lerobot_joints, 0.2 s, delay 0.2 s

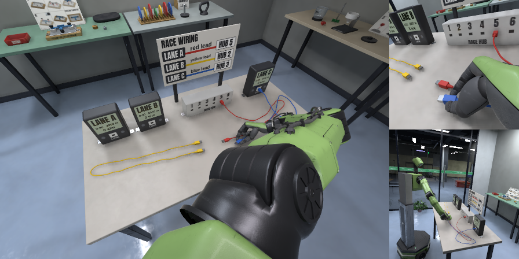R joints -47 63 46 66 107, 180 -561 25, 23 68 -70, 94 -34 -1, 3, tips 16 33 124, 16 59 125, 7 44 66, -10 42 58. Torso joints 736. Base. Head -54 52. Camera 94 -62 685, 36 -50 -78, -81 -58 0
{"j1.pos": -47.2, "j2.pos": 63.4, "j3.pos": 46.4, "j4.pos": 65.7, "j5.pos": 107.4, "grip.pos": 3, "thumb_x.pos": 15.8, "thumb_y.pos": 33.3, "thumb_z.pos": 124.2, "index_x.pos": 15.8, "index_y.pos": 58.5, "index_z.pos": 125.5, "middle_x.pos": 6.8, "middle_y.pos": 44.0, "middle_z.pos": 66.1, "ring_x.pos": -10.2, "ring_y.pos": 42.3, "ring_z.pos": 58.2, "t1.pos": 736.1, "forward.pos": 0.0, "left.pos": 0.0, "turn_left.pos": 0.0, "pan.pos": -54.3, "tilt.pos": 51.6}

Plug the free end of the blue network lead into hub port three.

{"j1.pos": -49.0, "j2.pos": 70.9, "j3.pos": 54.9, "j4.pos": 63.4, "j5.pos": 115.9, "grip.pos": 0, "thumb_x.pos": 17.0, "thumb_y.pos": 46.1, "thumb_z.pos": 120.4, "index_x.pos": 18.1, "index_y.pos": 45.9, "index_z.pos": 121.4, "middle_x.pos": 6.9, "middle_y.pos": 45.1, "middle_z.pos": 63.2, "ring_x.pos": -10.2, "ring_y.pos": 42.6, "ring_z.pos": 57.1, "t1.pos": 736.1, "forward.pos": 0.0, "left.pos": 0.0, "turn_left.pos": 0.0, "pan.pos": -54.3, "tilt.pos": 51.6}
